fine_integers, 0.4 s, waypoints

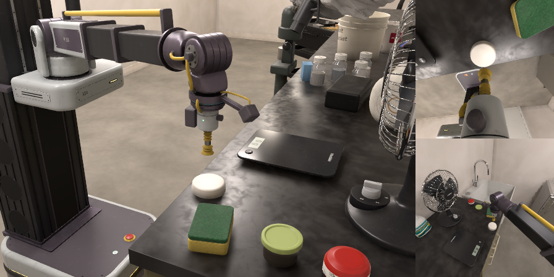R 764 -387 86, 0 0 -100, 0 -100 0, 40. Camera 1052 -1007 446, -38 82 -43, 91 42 1
76353,-38673,8649,31403,-16,-24,4000

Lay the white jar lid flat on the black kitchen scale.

76478,-38294,2203,31416,-6,-1,4000
